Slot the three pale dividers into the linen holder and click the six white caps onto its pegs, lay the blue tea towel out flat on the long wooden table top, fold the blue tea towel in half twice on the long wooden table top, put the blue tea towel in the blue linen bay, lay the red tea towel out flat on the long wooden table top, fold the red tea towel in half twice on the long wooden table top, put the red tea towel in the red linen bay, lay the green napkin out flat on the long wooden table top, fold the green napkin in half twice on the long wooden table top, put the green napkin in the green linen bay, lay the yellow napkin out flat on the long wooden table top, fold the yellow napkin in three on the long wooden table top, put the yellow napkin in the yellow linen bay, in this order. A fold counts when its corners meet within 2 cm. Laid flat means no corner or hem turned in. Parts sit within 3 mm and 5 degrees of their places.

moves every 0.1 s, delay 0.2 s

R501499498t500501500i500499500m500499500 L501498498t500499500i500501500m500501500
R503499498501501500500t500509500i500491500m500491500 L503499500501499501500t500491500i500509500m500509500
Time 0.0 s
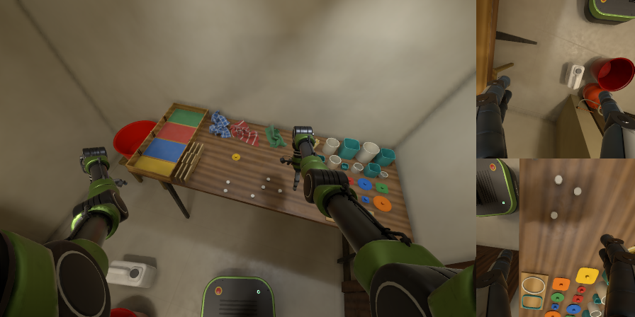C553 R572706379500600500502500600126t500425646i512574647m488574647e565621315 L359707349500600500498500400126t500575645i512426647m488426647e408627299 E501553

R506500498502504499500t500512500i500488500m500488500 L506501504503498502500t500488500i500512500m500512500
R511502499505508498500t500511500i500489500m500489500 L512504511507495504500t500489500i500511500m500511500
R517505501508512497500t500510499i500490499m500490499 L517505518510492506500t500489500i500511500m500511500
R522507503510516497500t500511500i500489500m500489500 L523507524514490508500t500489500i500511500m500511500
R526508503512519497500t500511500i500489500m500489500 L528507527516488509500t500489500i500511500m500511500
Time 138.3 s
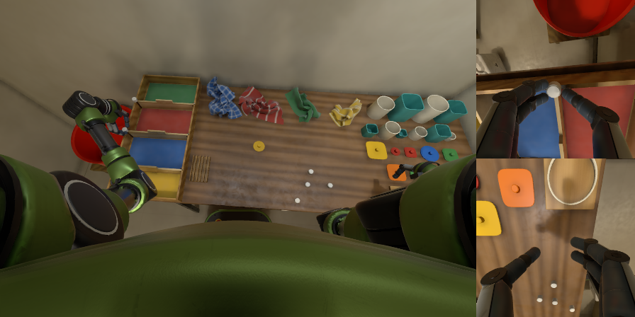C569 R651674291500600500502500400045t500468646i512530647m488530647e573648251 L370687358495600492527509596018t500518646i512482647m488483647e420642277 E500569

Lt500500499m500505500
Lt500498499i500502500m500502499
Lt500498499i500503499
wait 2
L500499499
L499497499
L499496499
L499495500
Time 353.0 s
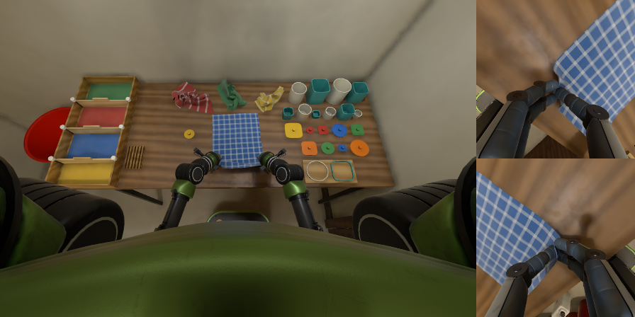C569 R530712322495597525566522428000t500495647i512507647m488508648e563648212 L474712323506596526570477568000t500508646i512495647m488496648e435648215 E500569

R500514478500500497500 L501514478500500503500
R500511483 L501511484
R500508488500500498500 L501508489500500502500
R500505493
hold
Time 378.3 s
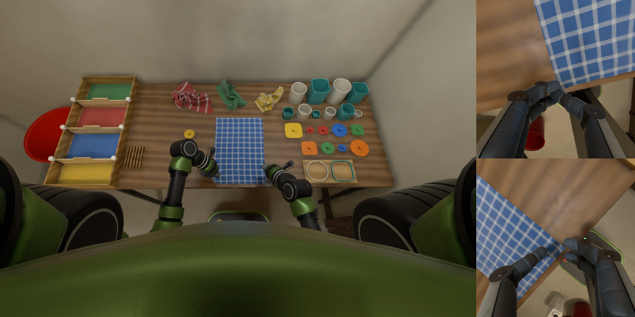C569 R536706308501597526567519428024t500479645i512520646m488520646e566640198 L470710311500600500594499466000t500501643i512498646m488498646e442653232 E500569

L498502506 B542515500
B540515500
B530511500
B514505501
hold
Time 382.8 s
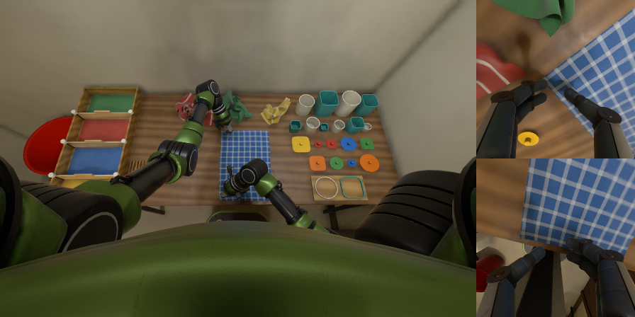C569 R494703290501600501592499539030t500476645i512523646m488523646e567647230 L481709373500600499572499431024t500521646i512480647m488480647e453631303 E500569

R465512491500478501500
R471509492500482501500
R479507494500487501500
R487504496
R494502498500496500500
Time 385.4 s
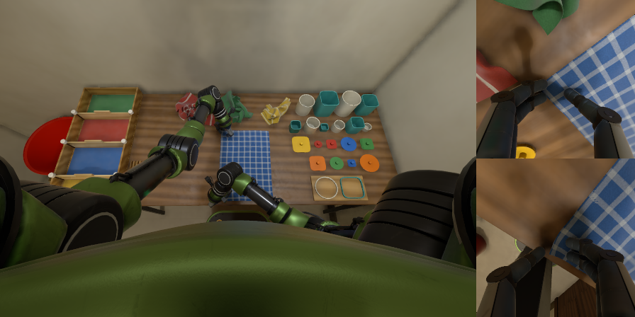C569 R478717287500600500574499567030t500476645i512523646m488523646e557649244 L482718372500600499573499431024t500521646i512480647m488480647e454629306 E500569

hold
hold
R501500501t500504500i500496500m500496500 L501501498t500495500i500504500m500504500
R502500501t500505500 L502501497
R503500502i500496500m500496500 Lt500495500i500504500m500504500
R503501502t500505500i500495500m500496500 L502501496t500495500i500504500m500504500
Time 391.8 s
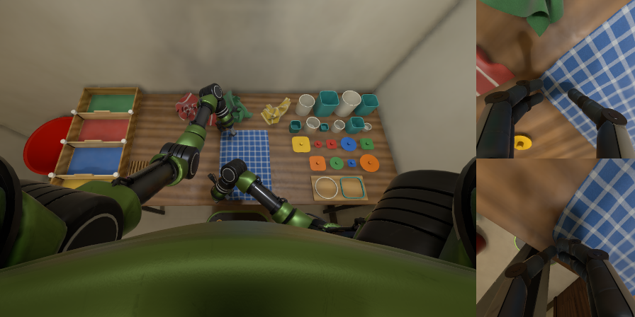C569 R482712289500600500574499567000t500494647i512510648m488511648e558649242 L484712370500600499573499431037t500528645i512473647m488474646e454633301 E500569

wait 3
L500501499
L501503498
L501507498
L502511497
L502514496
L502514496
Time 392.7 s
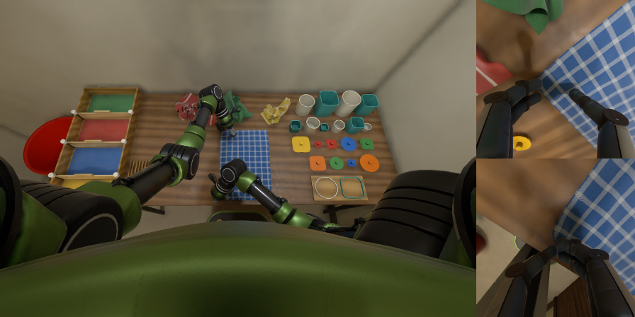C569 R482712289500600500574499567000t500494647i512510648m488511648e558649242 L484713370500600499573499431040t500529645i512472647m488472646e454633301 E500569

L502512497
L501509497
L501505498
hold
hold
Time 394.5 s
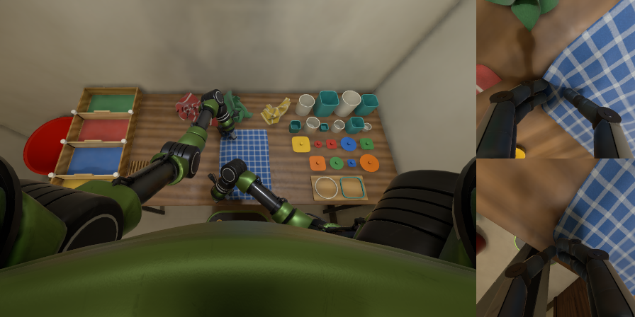C569 R482712289500600500574499567000t500494647i512510648m488511648e558649242 L485718368500600499572499431022t500519645i512480646m488480646e455632302 E500569

Lt500495500i500504500m500504500
L501501497t500495500i500504500m500504500
Lt500495500i500504500m500504500
L501501497t500495500i500504500m500504500
Lt500495500i500504500m500504500
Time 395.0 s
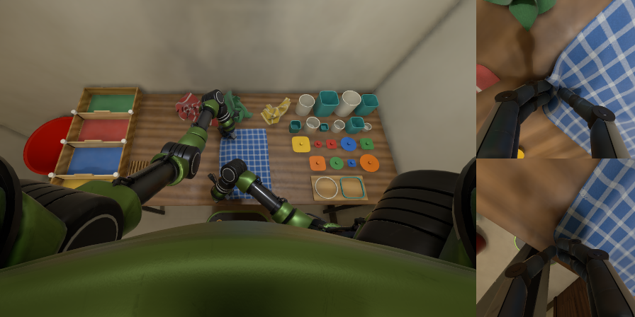C569 R482712289500600500574499567000t500494647i512510648m488511648e558649242 L486718368500600499572499431010t500513645i512485646m488485646e455632301 E500569

L501501497t500495500i500504500m500504500
Lt500495500i500504500m500504500
Lt500495500i500504500m500504500
Lt500495500i500504500m500504500
Lt500499500i500505500m500505500
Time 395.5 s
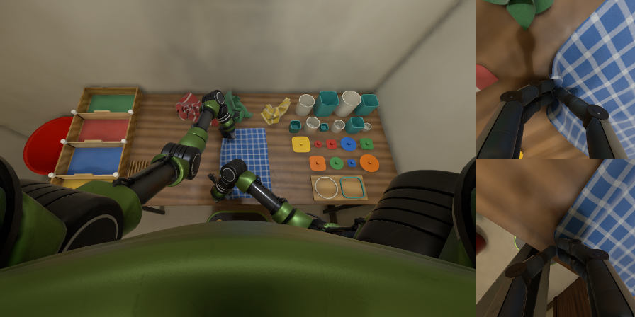C569 R482712289500600500574499567000t500494647i512510648m488511648e558649242 L486718368500600499572499431000t500506645i512490646m488490646e455633301 E500569

Li500506500m500506500
Lt500500499i500507499m500507499
Li500507499m500507499
Lt500495498i500503498m500504498
Lt500491496i500505497m500505497
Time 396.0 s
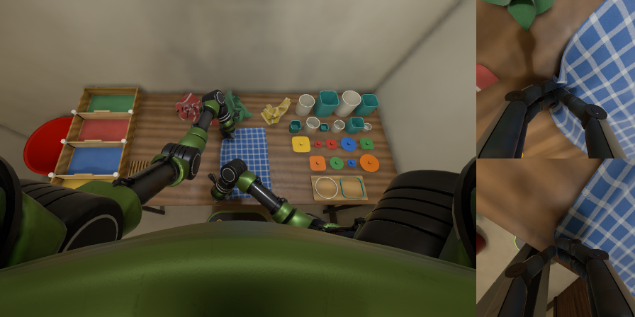C569 R482712289500600500574499567000t500494647i512510648m488511648e558649243 L486718368500600500573500431000t500507647i512493648m488493648e455633301 E500569

Lt500490496i500505497m500505497
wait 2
L500501498
L500499498
L500495498
L501492499
L502488500
L502487500
L501489500
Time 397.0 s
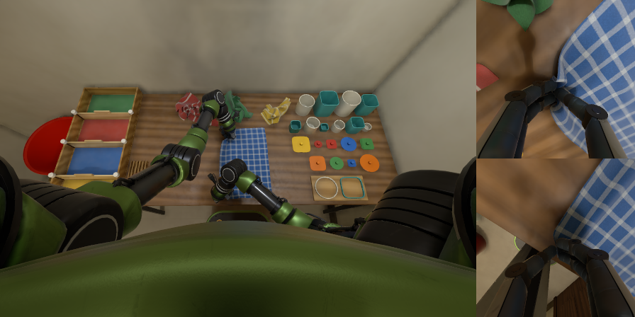C569 R482712289500600500574499567000t500494647i512510648m488511648e558649242 L486717367500600499572499431000t500507646i512493647m488493647e455633300 E500569

L501491500
hold
L500497500
hold
hold
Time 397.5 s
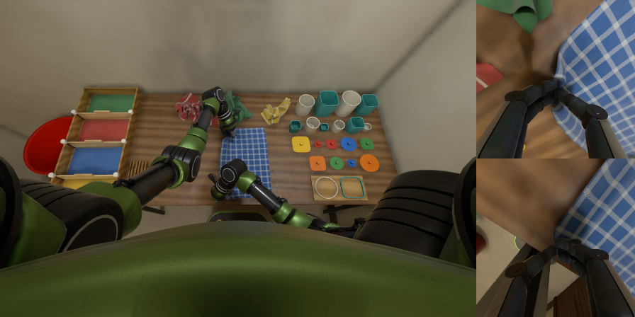C569 R482712289500600500574499567000t500494647i512510648m488511648e558649242 L487713368500600499572499431000t500507646i512493647m488493647e455634299 E500569

hold
hold
hold
hold
hold
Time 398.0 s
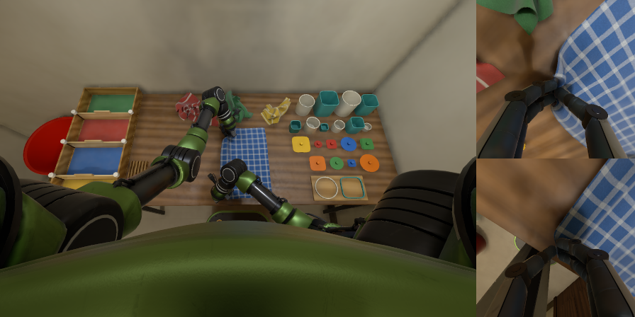C569 R482712289500600500574499567000t500494647i512510648m488511648e558649242 L487713368500600499572499431000t500507646i512493647m488493647e455634299 E500569

hold
hold
hold
L500499499
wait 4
R502497499500502500500 L501497499500498500500
R504494499500504500500 L503495500500496500500
R508488499500507500500 L506491500500493500500
R512484500500510500500 L509488501501489500500
R516480500500513500500 L511485500501486500500
R518479501500514500500 L513485500500484500500
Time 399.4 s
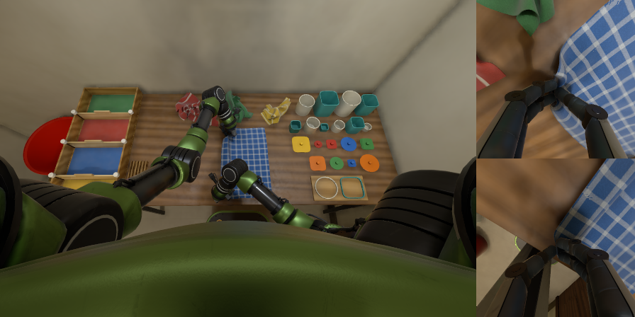C569 R483711289500600500576500565000t500494647i512510648m488511648e559649241 L488712368500600499575499434000t500507646i512493647m488493647e455634299 E500569

R519480501500515500500 L515485500500484500500
R520482501500516500500 L515486501500483500500
R521484501500517500500 L515488501500483500500
R521486501500517500500 L515489501500482500500
R521487501500517500500 L515490501500482499500
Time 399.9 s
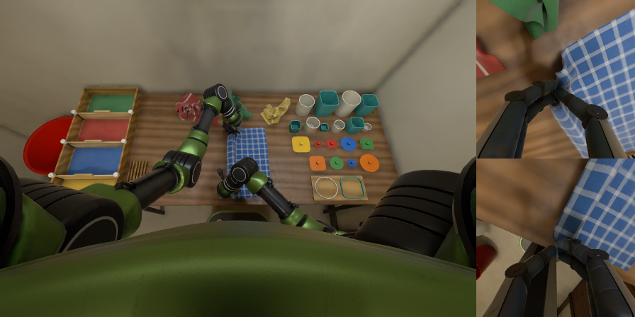C569 R489703289500600500587500550000t500494647i512510648m488511648e564648235 L493707369500600499586500450000t500507646i512493647m488493647e455636295 E500569

R520489501500517500500 L516491501501482499500
R521492501500517499500 L516494501501482499500
R521494500500517499500 L516495501501482500500
R521495501501517499500 L516497501500482500500
R521496501501517500500 L516497501500482500500
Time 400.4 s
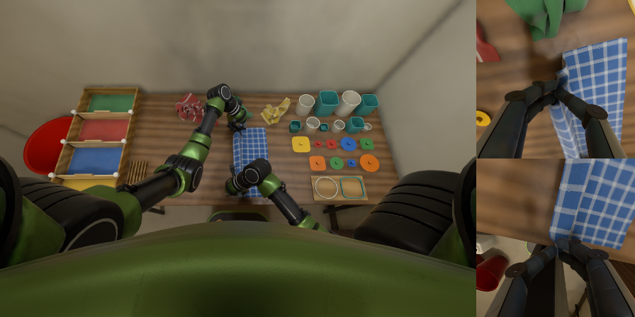C569 R497699290500600499596500529000t500494647i512510648m488511648e568646228 L499703369500600500596500472000t500507646i512493647m488493647e456638292 E500569

R521497501501518500500 L516498501500482500500
R521498500500518500500 L515498501500481500500
R521499500500517500500 L515499501501481500500
R521501500500517500500 L515501501501482500500
R520503500500517500500 L516503501501482499500
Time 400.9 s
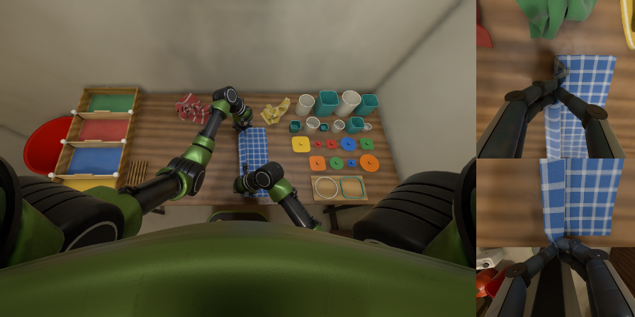C569 R506697291500600500600500506000t500494647i512510648m488511648e571643220 L505703370500600499600500496000t500507646i512493647m488493647e457638290 E500569

R520504500500517499500 L515504501501482499500
R520505500500517499500 L515504501500482499500
R521506500501517499500 L515505501500482500500
R521508500501517500500 L515506501500482500500
R521510501501517500500 L516507501501482500500
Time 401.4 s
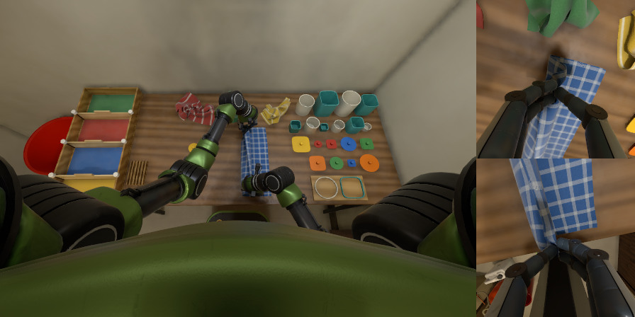C569 R514698291500600499599500483000t500494647i512510648m488511648e571641212 L511704371500600500598500520000t500506646i512493647m488493647e459639288 E500569

R520512501500517500500 L515508501501482500500
R520514501500517500500 L515509501501482500500
R520516500500517499500 L515510502501482500500
R520517499500517499500 L515511502501482500500
R519519500500516499500 L515513502500483500500
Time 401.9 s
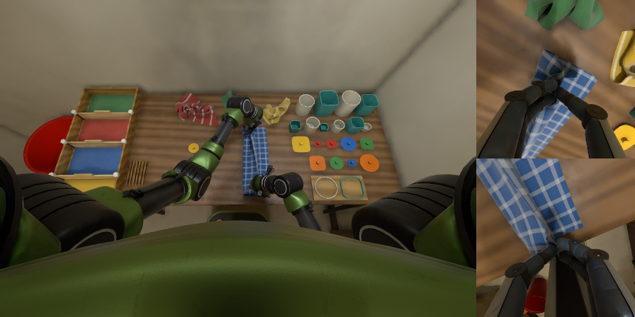C569 R522702292500600500592500461000t500494647i512510648m488511648e569638205 L517707371500600500590500543000t500506646i512493647m488493647e462639288 E500569

R519521500500516500500 L514514502500483500500
R518523500500515500500 L513515501501484500500
R517522500500514500500 L512516501501486500500
R513519500501511500500 L509514500501489499500
R510514499501508499500 L507510500501492499500
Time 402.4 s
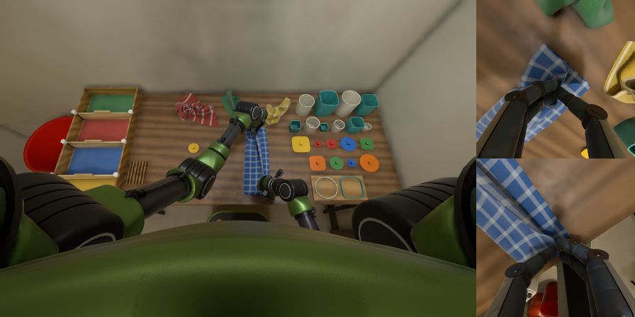C569 R529710292500600499582500442000t500494647i512510648m488511648e564636200 L522712372500600500578500563000t500506646i512493647m488492648e466637289 E500569

R506509499 L504505500
L502502500500497500500
R500501499500501500500
hold
hold
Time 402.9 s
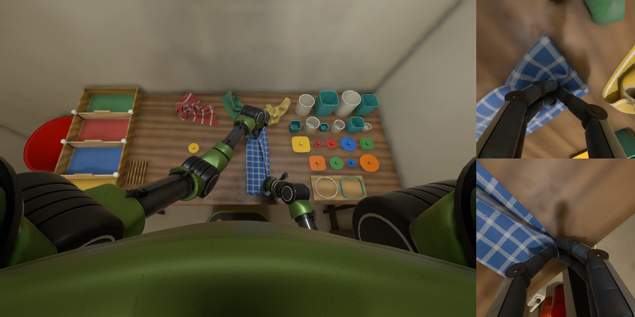C569 R533716292500600500575500434000t500494647i512510648m488511648e561636199 L525716373501600500570499571000t500506646i512493647m488492648e468636290 E500569

hold
hold
hold
R500500499
hold
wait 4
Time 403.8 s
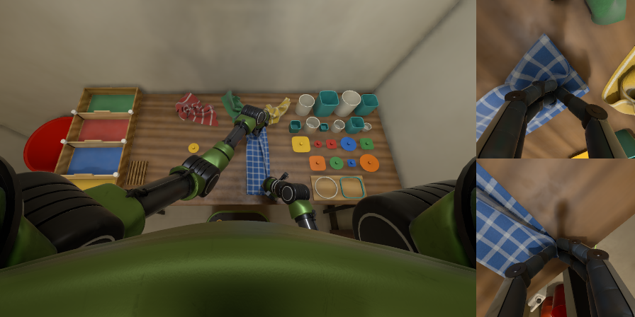C569 R534716292500600500575500433000t500494647i512510648m488511648e561636199 L525716373500600500570500571000t500506646i512493647m488492648e468636290 E500569

hold
hold
L499500499
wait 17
Lt500492497
Rt500503497i500497498m500497498 Lt500499498i500500499m500501498
Rt500494498i500504499m500503499 Lt500508499i500492500m500493499
Rt500489499i500507499m500506499 Lt500513499i500488499m500489499
Rt500488499i500508499m500507499 Lt500514500i500488500m500489500
Rt500492500i500505500m500505500 Lt500508500m500493500
Rt500497500m500502500 Li500497500m500497500
Li500499500
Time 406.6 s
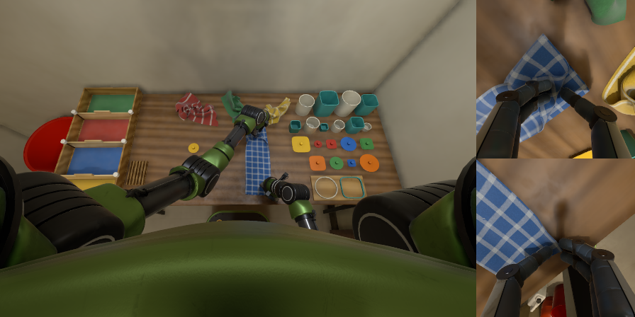C569 R534716292500600500575500433013t500484646i512515646m488515646e561636199 L525716373500600500570500571016t500517645i512484646m488483646e468636290 E500569

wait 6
L499499499
hold
hold
R500497498 L499496499
R502495496 L499493499
R506490494 L499487499
R509486493 L499482498
R512482493 L498477498
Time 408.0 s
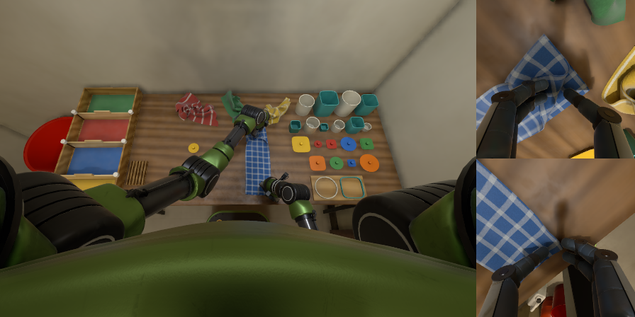C569 R534715292500600500575500433018t500481646i512517647m488517646e561635199 L525715373500600500570500571023t500520645i512481646m488481646e468636290 E500569

R513479495 L498475497
R514477496 L497475497
R515477497 L496476497
R514478498 L496480497
R512480498 L497484497
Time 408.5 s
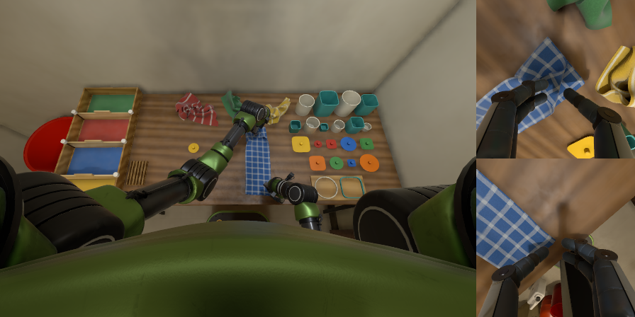C569 R538709290500600500575500433018t500481646i512517647m488517646e555633194 L525708372500600500570500571023t500520645i512481646m488481646e467638287 E500569

R510483498
R507487498
R504492498
hold
hold
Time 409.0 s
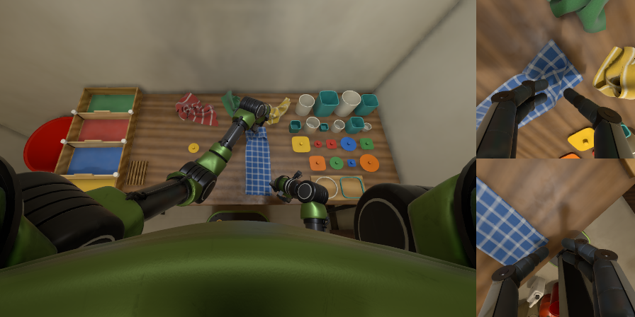C569 R543701290500600500575500433018t500481646i512517647m488517646e546632193 L524702371500600500570500571023t500520645i512481646m488481646e466639286 E500569

R500499499
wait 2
L498501498501501498500t500509500i500491500m500491500
L497504497503503496500
L494509495506506493500m500493500
L493513493509508489500
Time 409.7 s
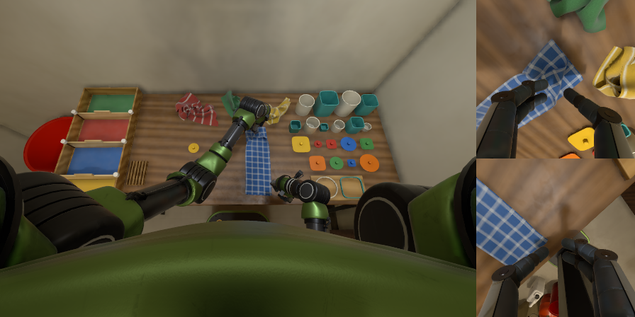C569 R544700289500600500575500433018t500481646i512517647m488517646e545632193 L524702371501600500570499571026t500522645i512479646m488479647e465639286 E500569

L491515493512510487500
L491517492513510485500
L492518494512509487500
L494518495510507489500
L497517498
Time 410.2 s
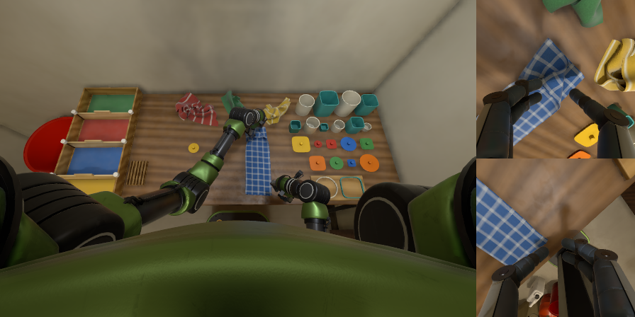C569 R543700289500600500575500433018t500481646i512517647m488517646e545632193 L522707370514598510576482562040t500529645i512472646m488472647e459643278 E500569

L499516499504502496500
L501512500
L501509500
L501505500
hold
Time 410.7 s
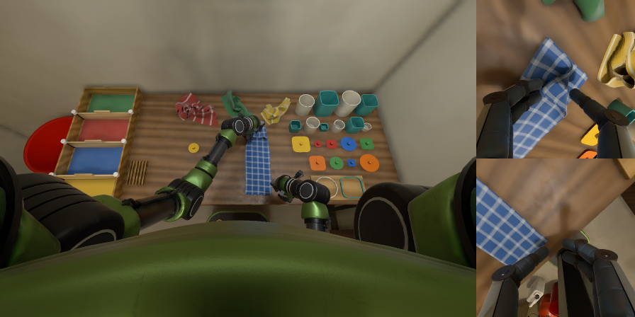C569 R546704291500600500576500435018t500481646i512517647m488517646e549635195 L522717371525595518577470557040t500529645i512472646m488472647e458648275 E500569

hold
hold
L501499500
L502499501
L504499502
L504500502
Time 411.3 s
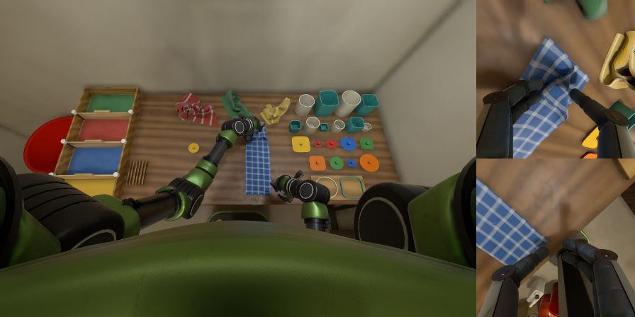C569 R546704291500600500576500435018t500481646i512517647m488517646e549635195 L523719371525595518577469557040t500529645i512472646m488472647e458648276 E500569

L504500502
L503500501
hold
L501499500
hold
